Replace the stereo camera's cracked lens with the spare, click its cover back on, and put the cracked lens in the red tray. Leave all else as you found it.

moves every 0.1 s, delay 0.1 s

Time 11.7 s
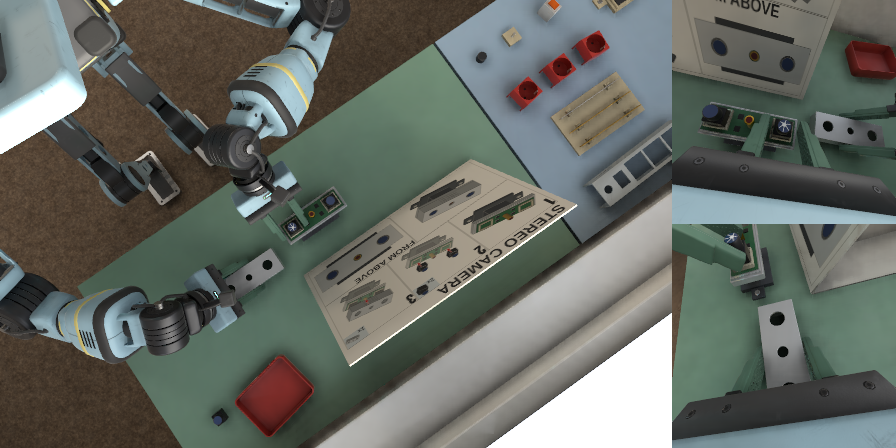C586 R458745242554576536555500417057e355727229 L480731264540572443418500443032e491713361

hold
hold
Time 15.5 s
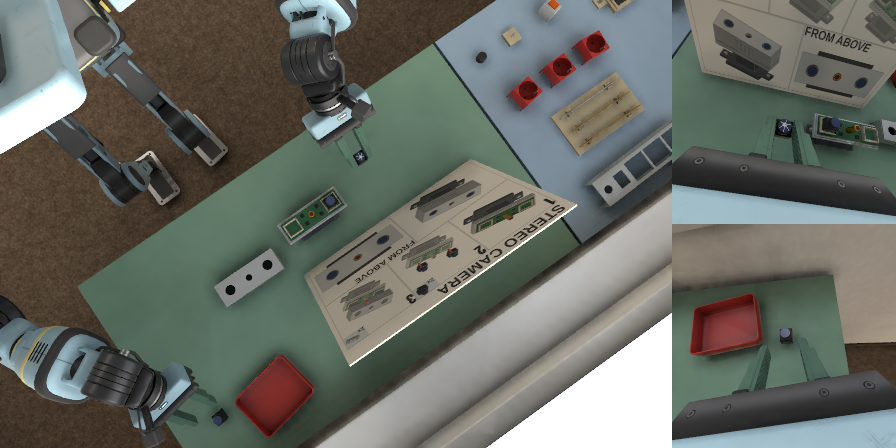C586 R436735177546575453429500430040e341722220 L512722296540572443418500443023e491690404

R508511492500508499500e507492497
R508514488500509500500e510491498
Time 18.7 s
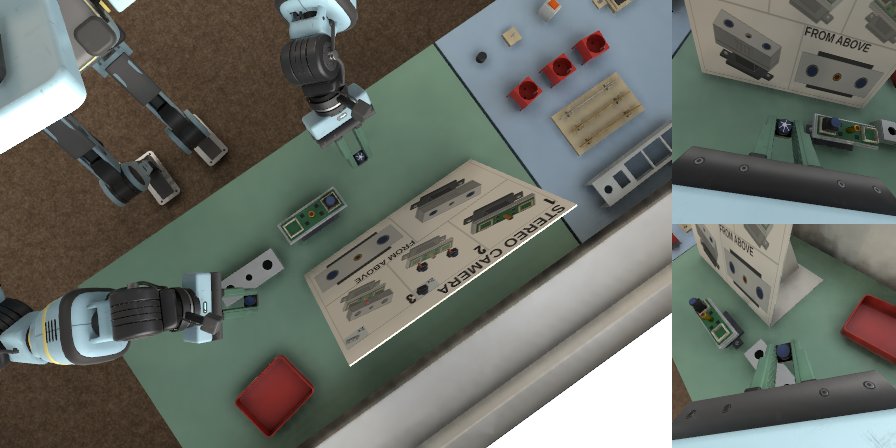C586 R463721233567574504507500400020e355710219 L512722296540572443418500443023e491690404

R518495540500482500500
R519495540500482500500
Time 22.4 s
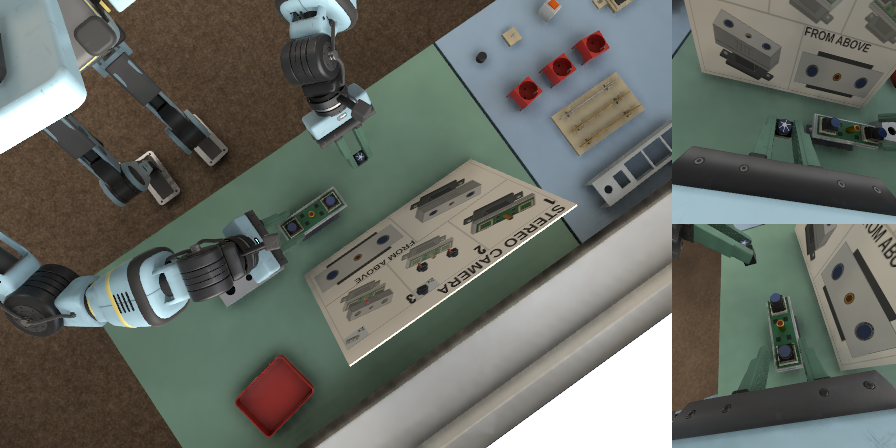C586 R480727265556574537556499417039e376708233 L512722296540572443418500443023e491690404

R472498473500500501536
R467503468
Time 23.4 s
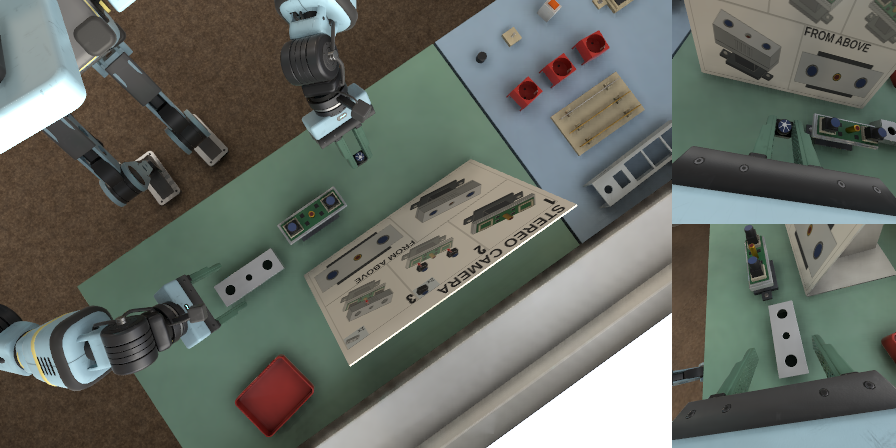C586 R450731237555576536556499417075e346713216 L511722296540572443418500443023e491690404

hold
hold
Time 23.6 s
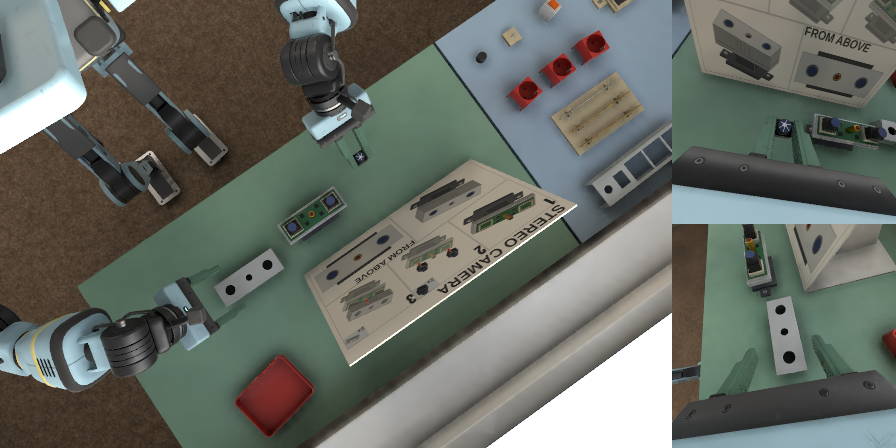C586 R449732236555576536556499417075e345714216 L512722296540572443418500443023e491690404

R504507502
R509513505
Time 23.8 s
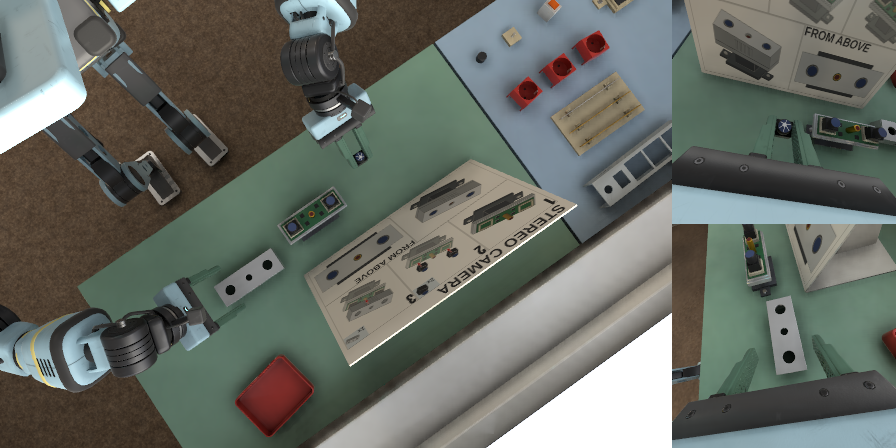C586 R449732236554576536556499417075e345714216 L512722296540572443418500443023e491690404

R514519508
R516521510
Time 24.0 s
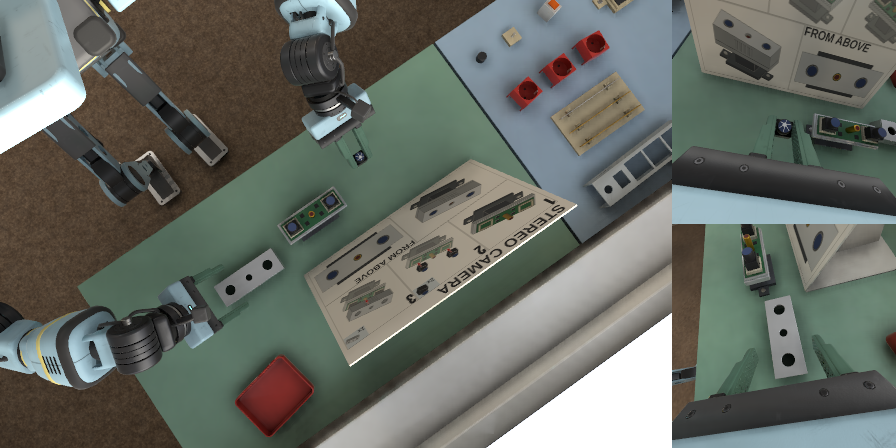C586 R451735237554576536556500417075e347715217 L511722296540572443418500443023e491690404

R514519510
R511515508
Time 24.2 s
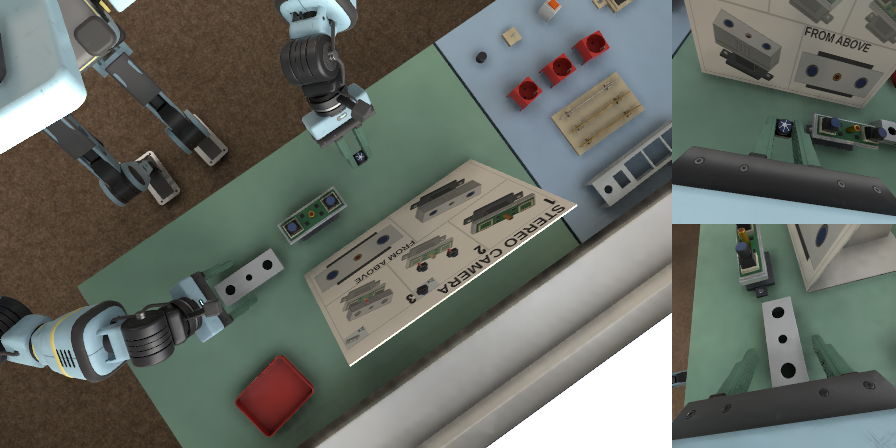C586 R455740239554576536556500417075e349717220 L512722296540572443418500443023e491690404

R507511505
R504507502
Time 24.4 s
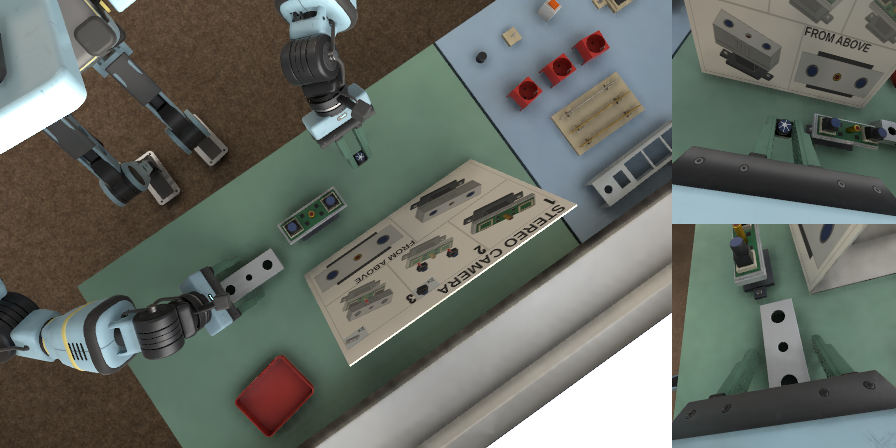C586 R457743241554576536556500417075e352718221 L512722296540572443418500443023e491690404

hold
R501500501
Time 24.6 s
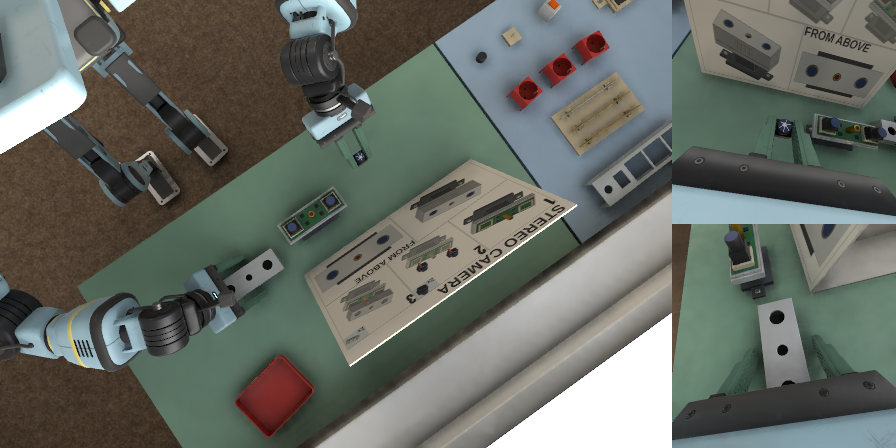C586 R458745242554576536556500417075e352718222 L511722296540572443418500443023e491690404

hold
hold
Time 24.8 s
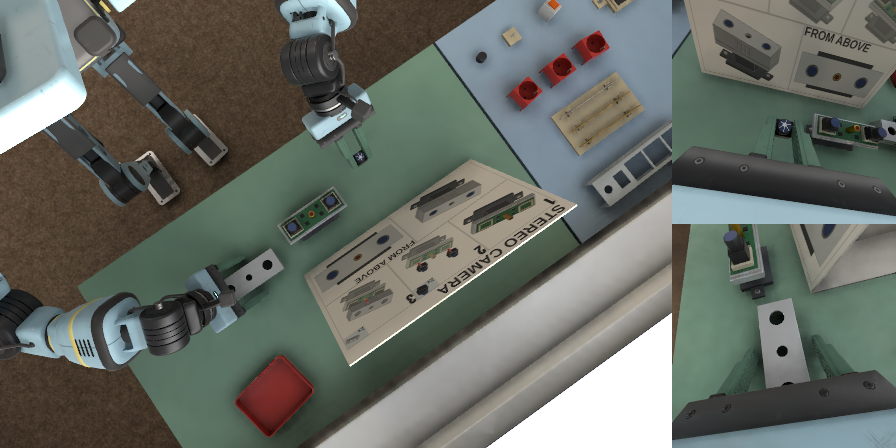C586 R458745242554576536556499417075e352719222 L511722296540572443418500443023e491690404

R500500499500500501460
R500500499500500501460
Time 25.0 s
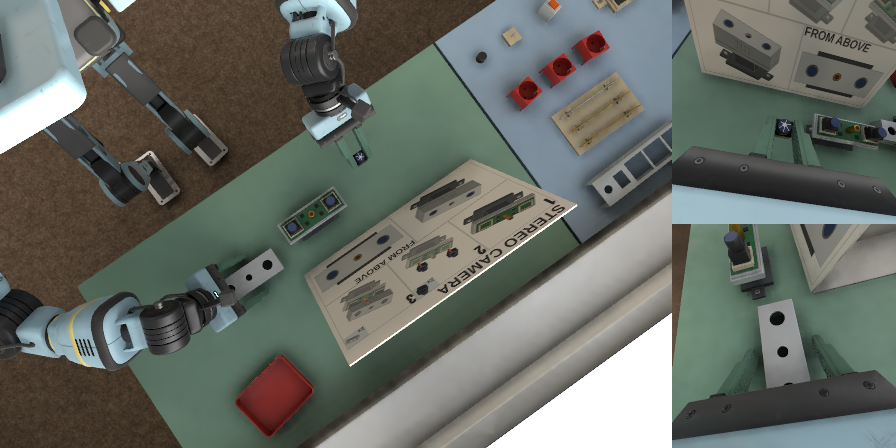C586 R458745242554576536556499417075e352719222 L512722296540572443418500443023e491690404

R500500500500500500460
hold
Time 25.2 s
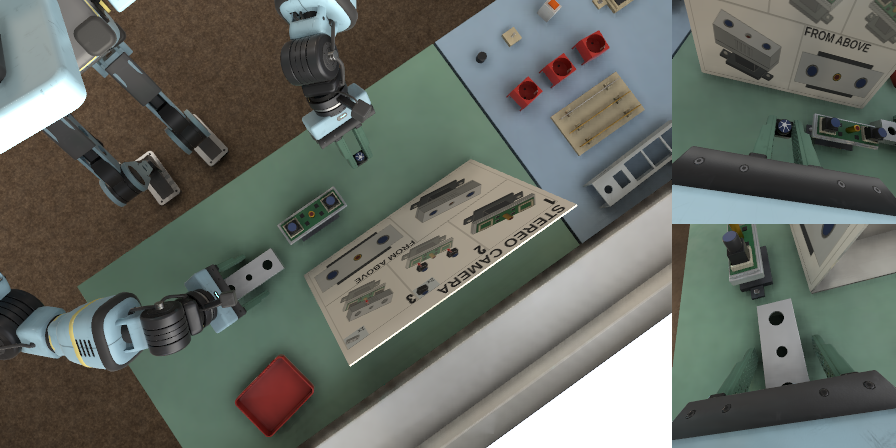C586 R458745242554576536556500417075e353718222 L512722296540572443418500443023e491690404

hold
hold
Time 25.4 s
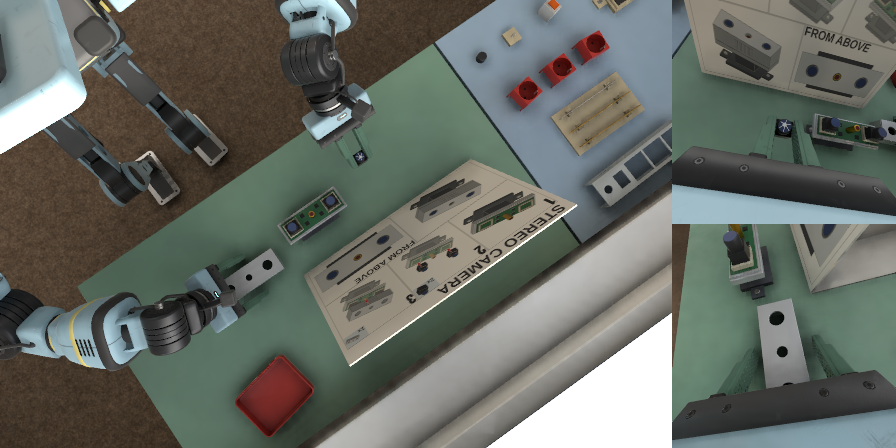C586 R458745242554576536556500417071e353718222 L511722296540572443418500443023e491690404

R500500500500500500460
R500500500500500500460
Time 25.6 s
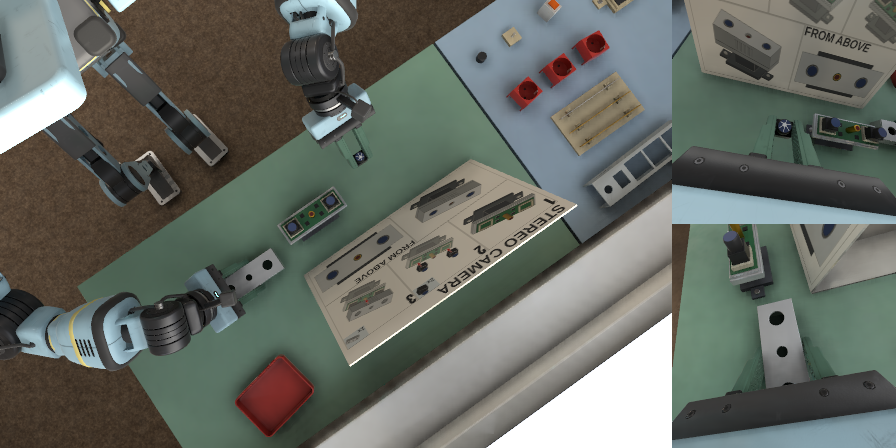C586 R458745242554576536556500417048e353718222 L512722296540572443418500443023e491690404

R500499500500500500490
R500493500500500500490
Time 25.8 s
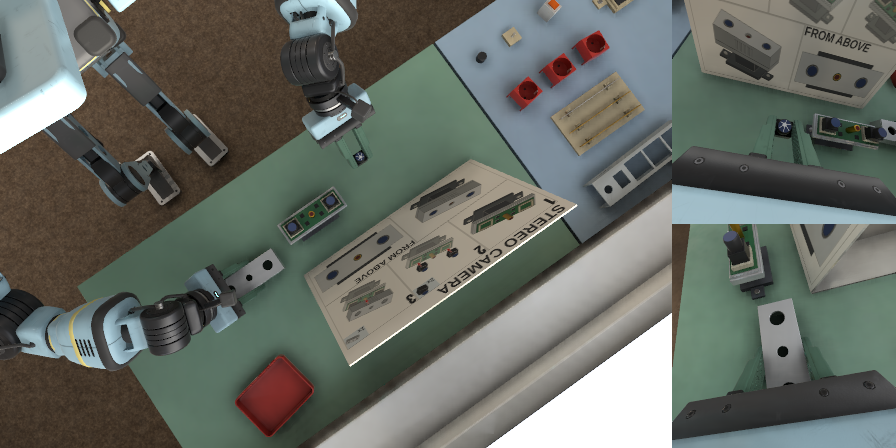C586 R458745242554576536556500417048e353718222 L512722296540572443418500443023e491690404

R500484501500500500490e502497499
R500471504
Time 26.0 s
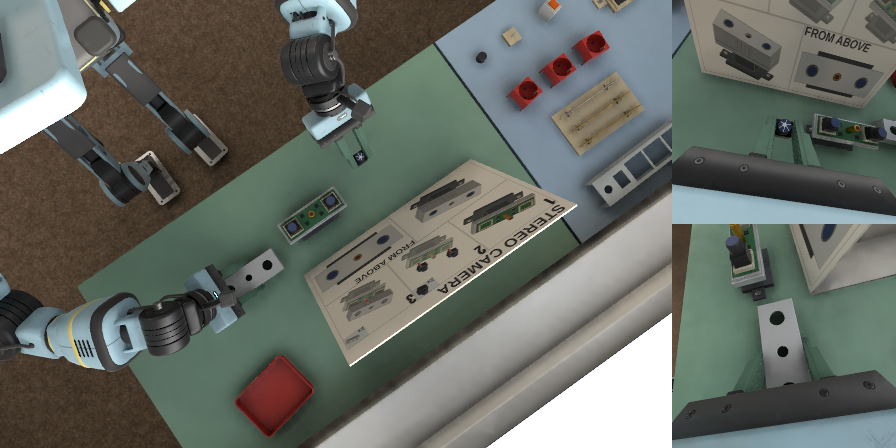C586 R458743242554576536556500417047e353718222 L512722296540572443418500443023e491690404

R502460508
R506455515
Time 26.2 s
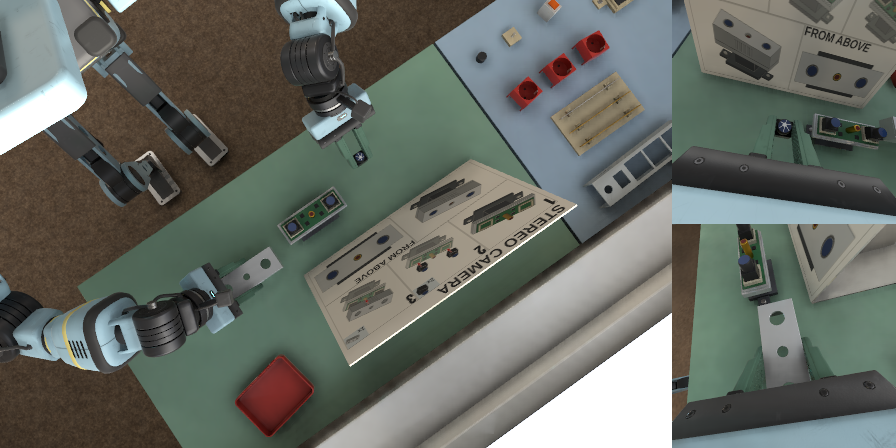C586 R458736243554576536556500417047e354716221 L512722296540572443418500443023e491691404

R509458524
R516465533
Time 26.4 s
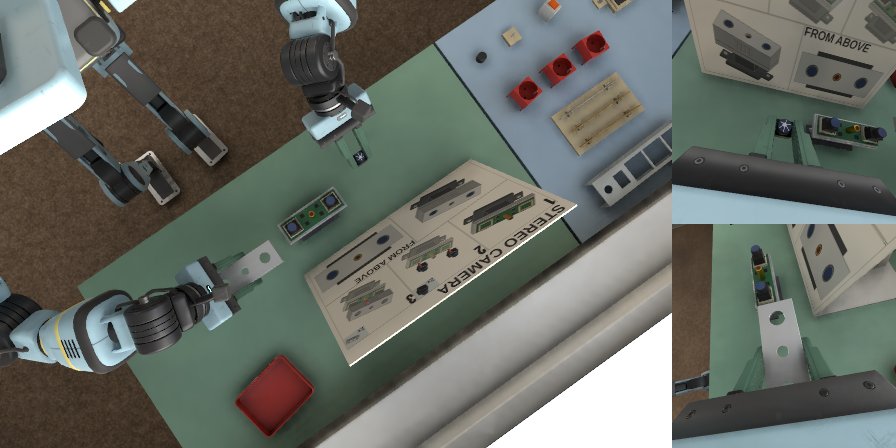C586 R460726247554576536556500417047e357712220 L511722296540572443418500443023e491691404

R522475537
R529485538501500500500
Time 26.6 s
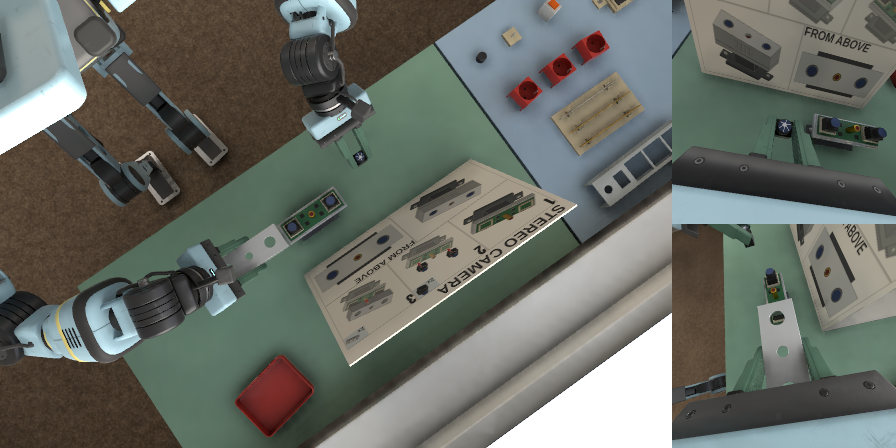C586 R464719255554576536556500417047e362708222 L511722296540572443418500443023e491691404

R534493535
R539502530
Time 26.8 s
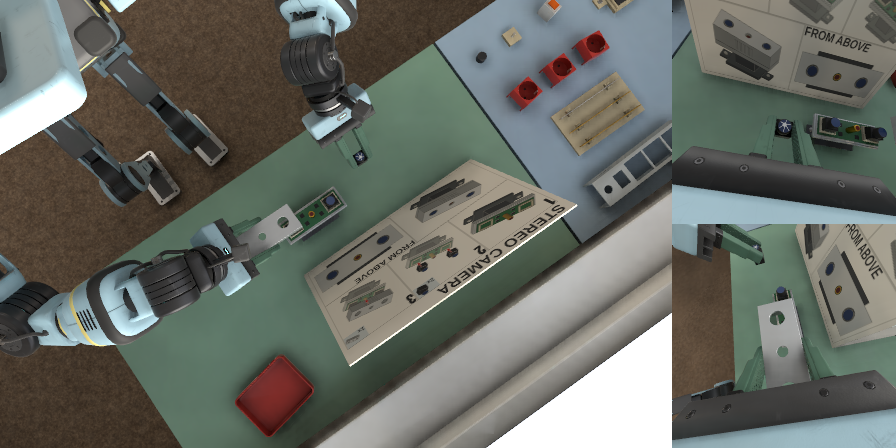C586 R471716263553576537556501417047e370705226 L511722296540572443418500443023e491691404

R542507524
R536511515 L500500500499500501500
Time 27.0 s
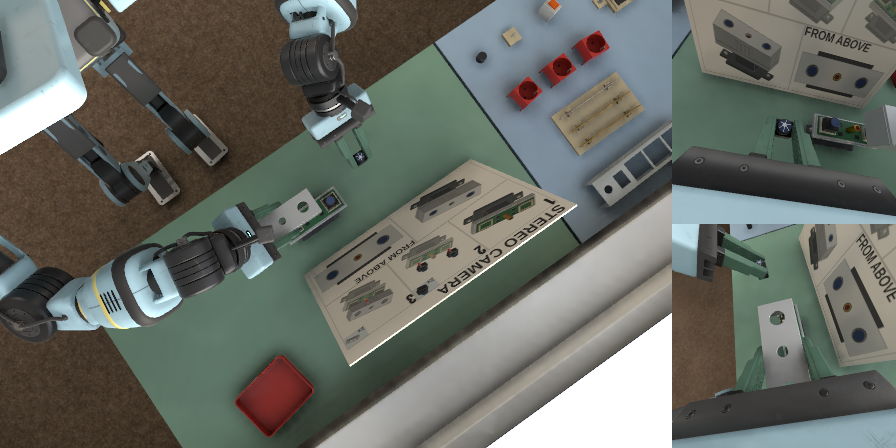C586 R480717269553576537556501417047e378702232 L512722296540572443418500443023e491691404

R528515508
R515519502 L500500500500500500500
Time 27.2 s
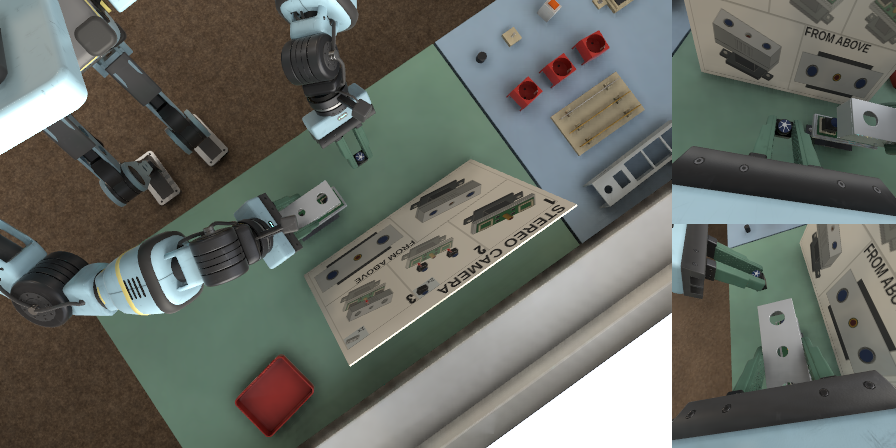C586 R488720272553576537556501417047e384700239 L512722296539572442418499443023e491690404

R504521500
R500520498
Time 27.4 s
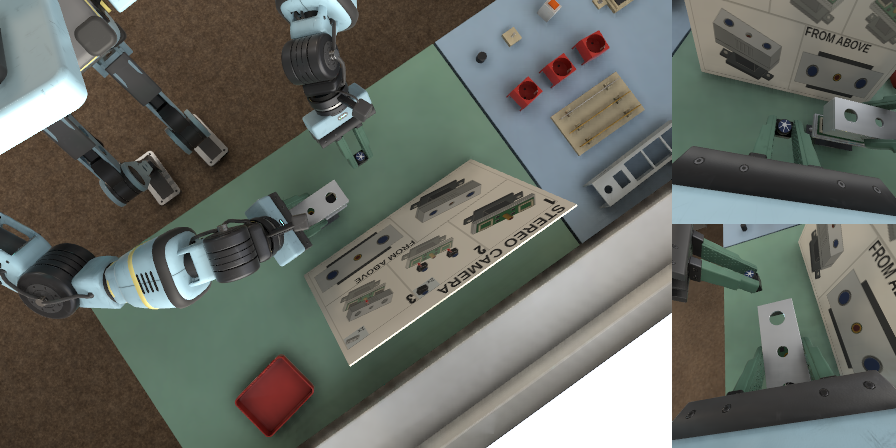C586 R490724272554576537556501417047e386700242 L512722296539572442418499443023e491690404

R500515499
R500508500
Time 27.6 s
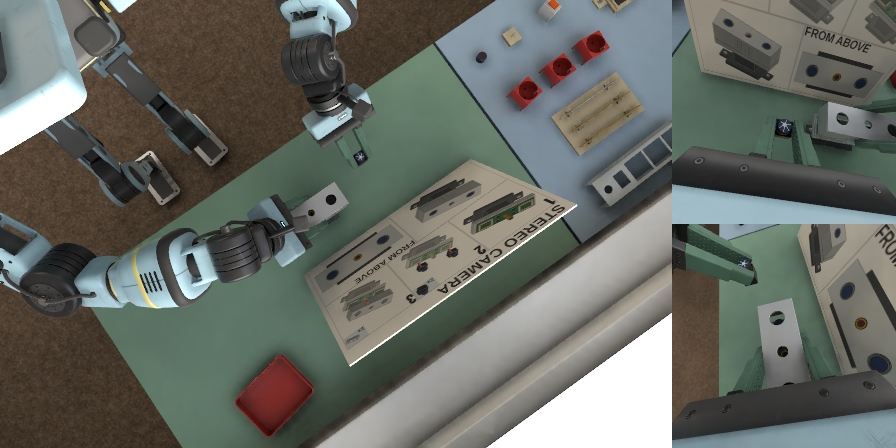C586 R490728272554576537556501417047e385703242 L512722296539572442418499443023e491690404

hold
hold
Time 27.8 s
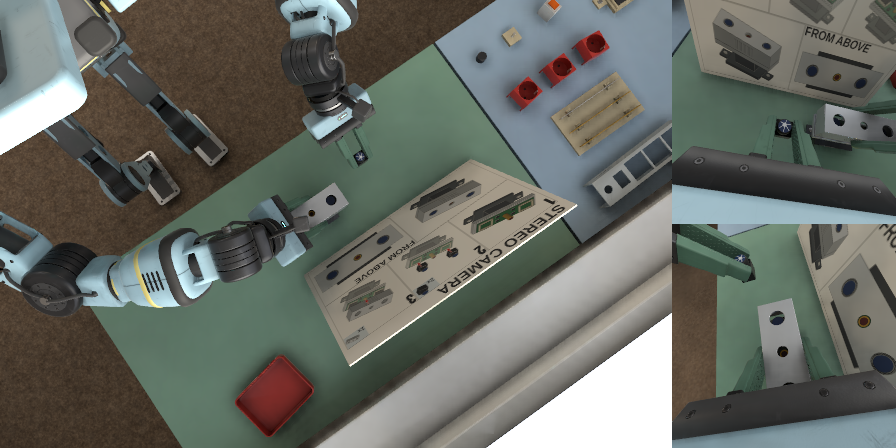C586 R490730272554576537556500417047e385704242 L512722296539572442418499443023e491690404

R499503500
R499506500
R499507500
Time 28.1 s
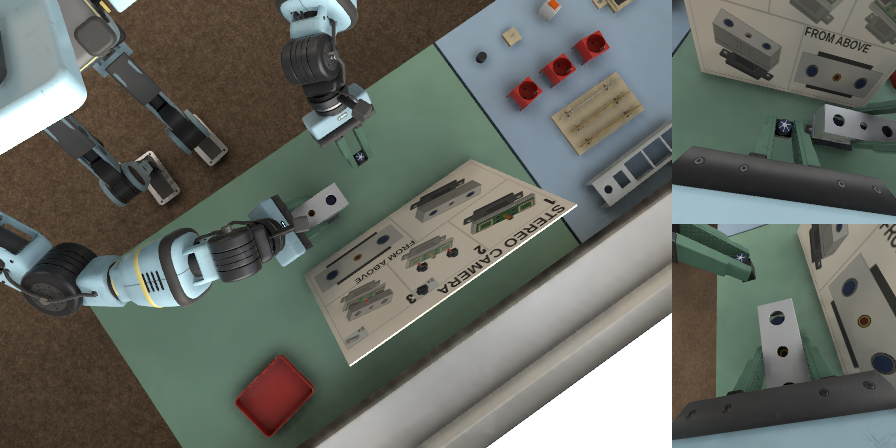C586 R490730272554576537556500417047e385704242 L512722296539572442418499443023e491690404

R499507499
R500506500
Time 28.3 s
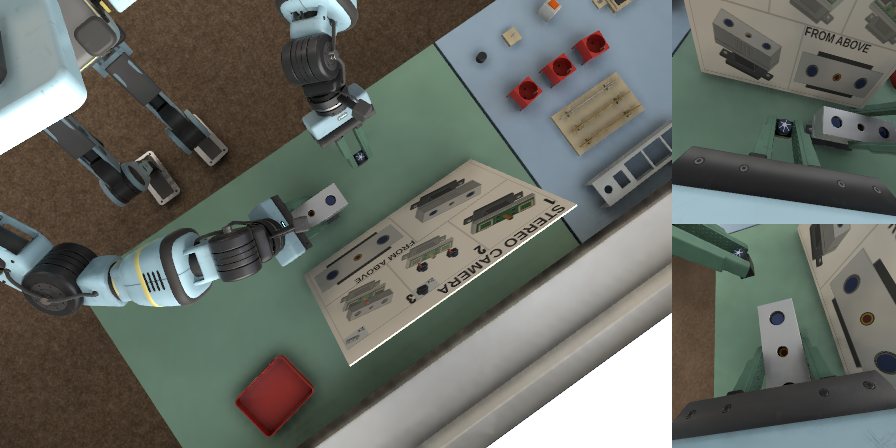C586 R490732272554576537556501417047e385705242 L512722296539572442418499443023e491690404

R500506500500500500500
hold
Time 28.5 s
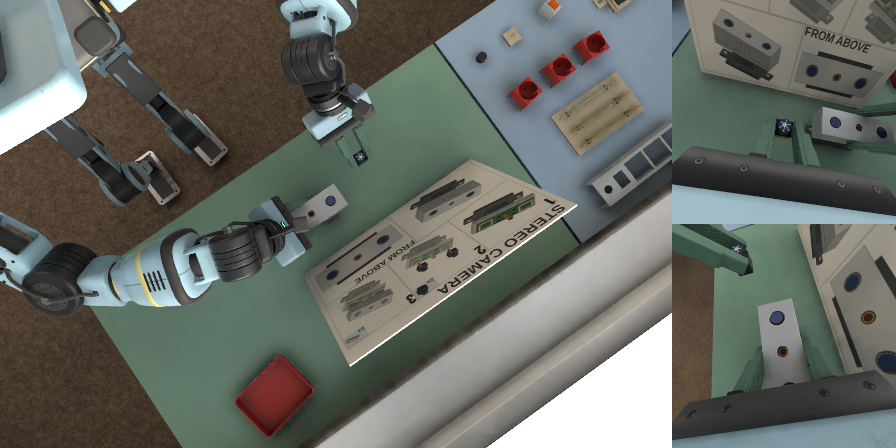C586 R490733272554576536556500417047e385705242 L512722296539572442418499443023e491690404

hold
R499503500
R499502500500500500528
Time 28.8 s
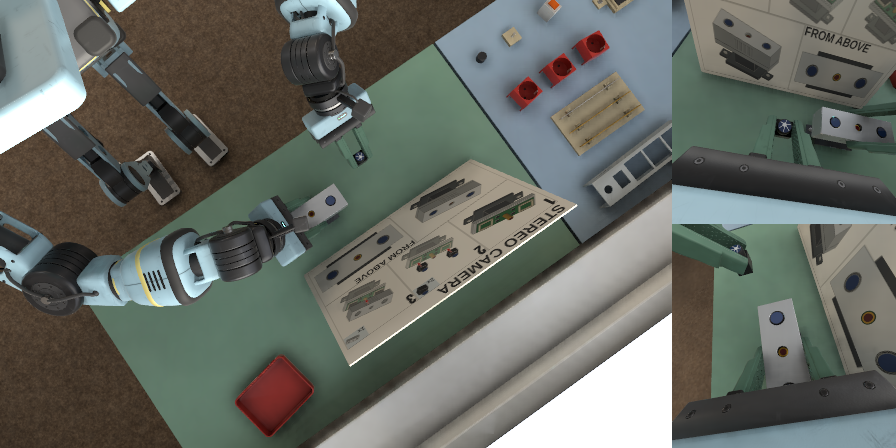C586 R490733272554576536556500417047e385705242 L511722296539572442418499443023e491690404

R499501500
hold
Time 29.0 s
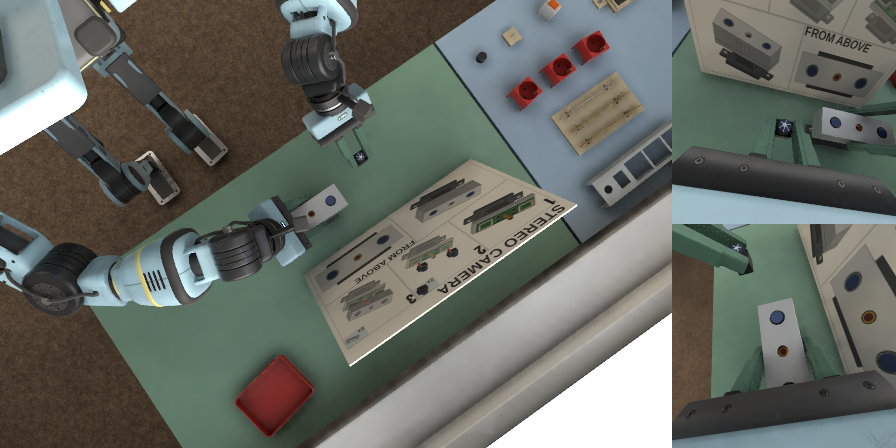C586 R490733272554576536556500417059e385705242 L512722296539572442418499443023e491690404

hold
R500499499 L499499499
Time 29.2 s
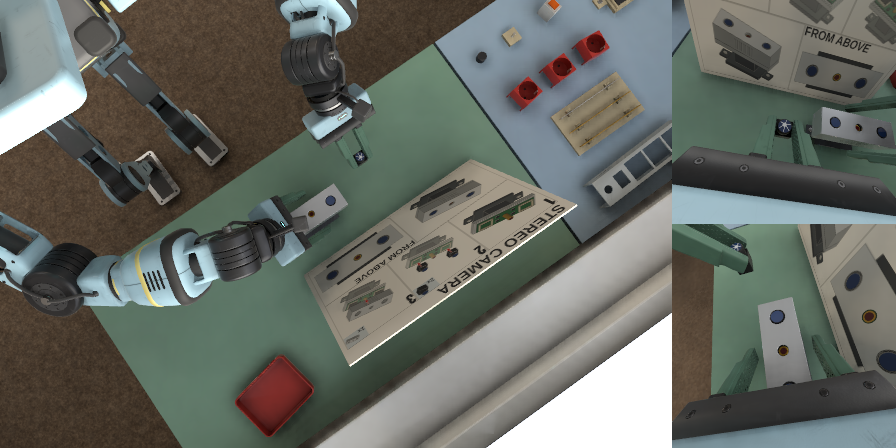C586 R490733272554576536556500417075e384705242 L512722296539572442418499443023e491690404

R497493497 L497499492
R492486494 L493499484500501500500
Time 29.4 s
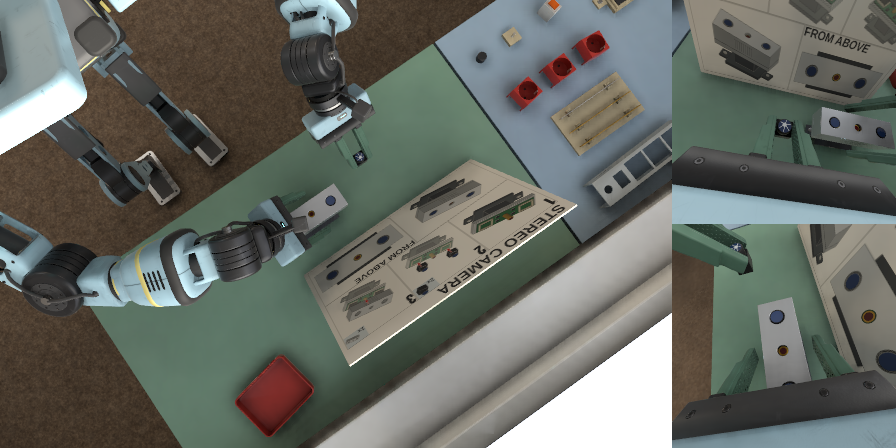C586 R489732272554576536556500417075e384705242 L511722295539572442418499443023e491691404

R484481491 L487498473
R477478490 L481495463500502500500
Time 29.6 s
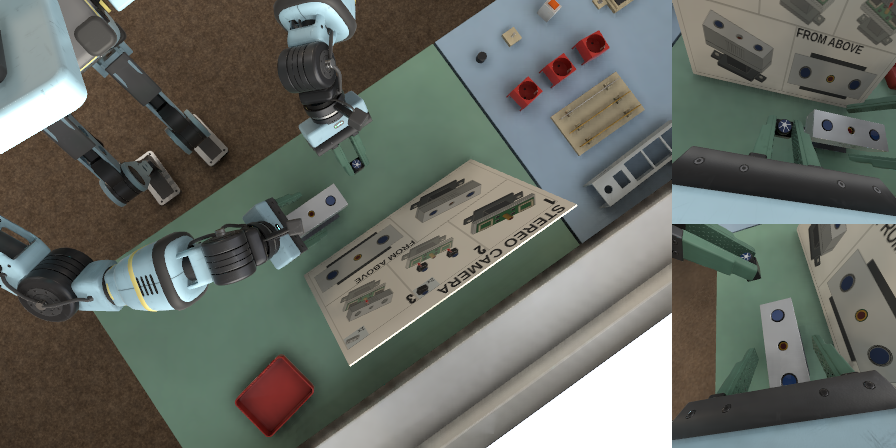C586 R487729270554576536556500417075e383705240 L509722291539572442417499444023e492693400

R465479489e477505476 L476494457
R455481489 L474494456500502500500
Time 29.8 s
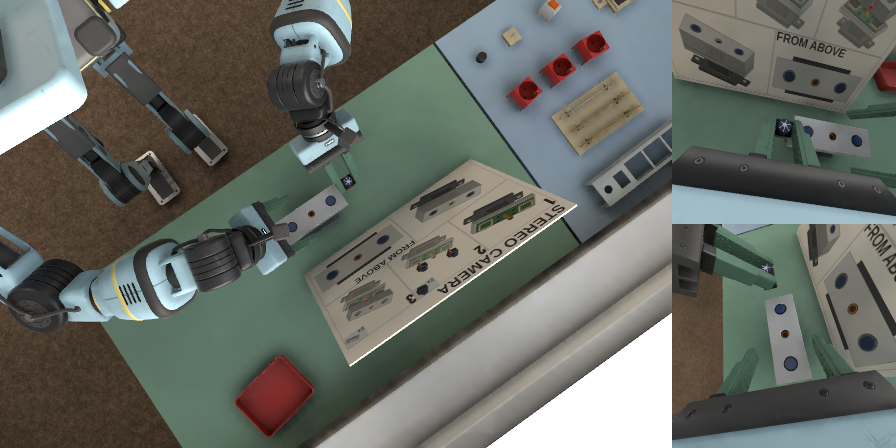C586 R481723268554576536556499417075e380704235 L504721282538572441416499445023e494699391

R450485489 L474494455500502500500
R448486489 L475495454500503500500
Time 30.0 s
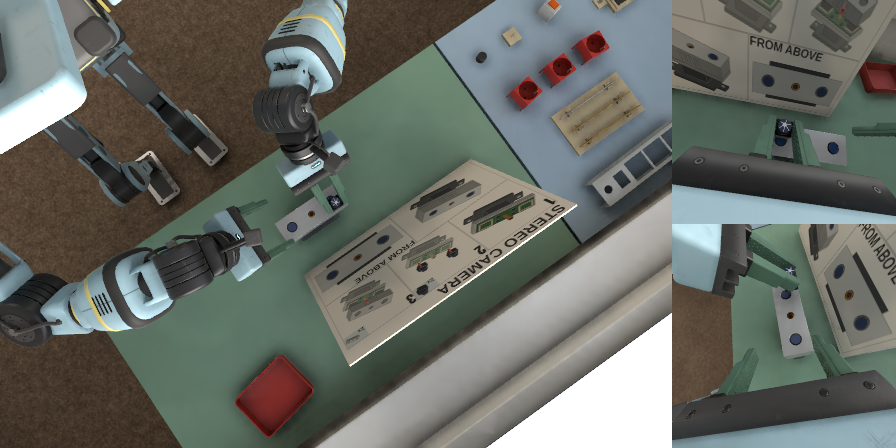C586 R470719266555576536556499417075e373706229 L499719272537572441416499446023e495703379

R447489490 L477497454
R447488491 L479499453500502499500
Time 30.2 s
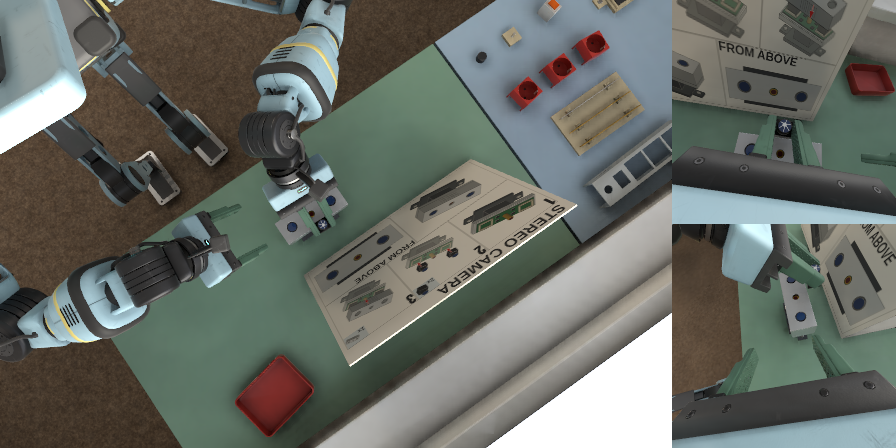C586 R459717263555576536556499417075e364708223 L493718262535572440415499448023e495706366

R447489491 L480500452500502499500
R447489490 L481500452500503500500
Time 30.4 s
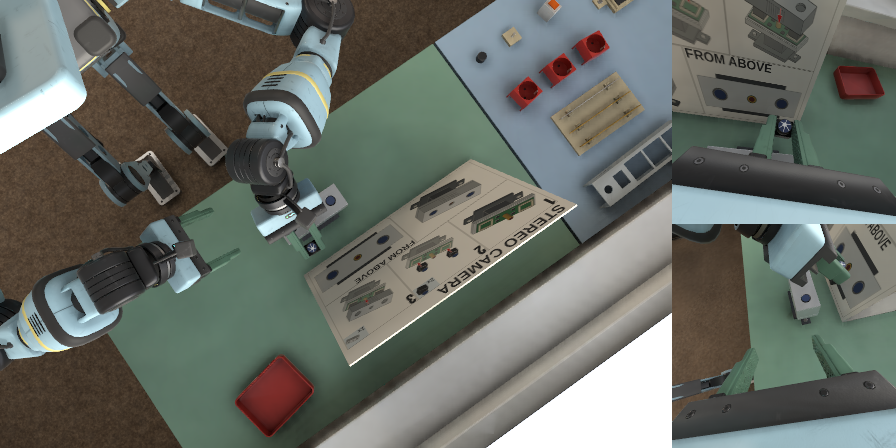C586 R447714261555576536556499417075e355709218 L488718251535572440414500449023e493707354

R447489491 L482502452
R447489492 L484504452499502500500
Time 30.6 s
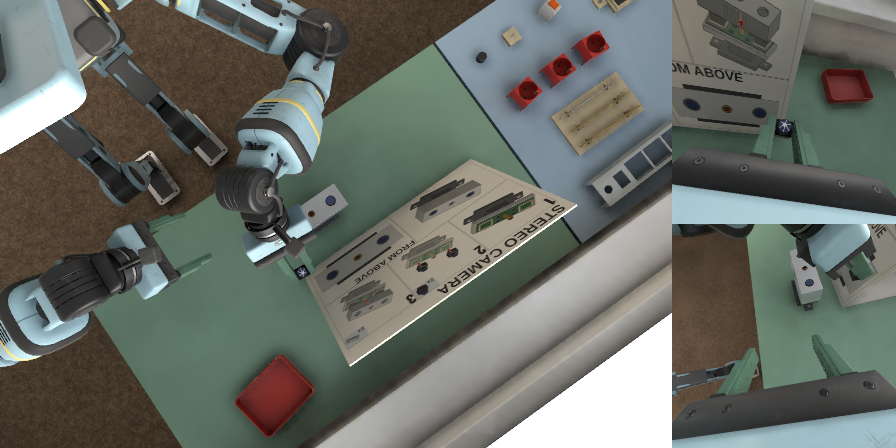C586 R435712259555576536556499417075e346709214 L484718241534572440413500451023e490707344

R449490492 L485505451499502500500
R454492492 L486505451499502500500
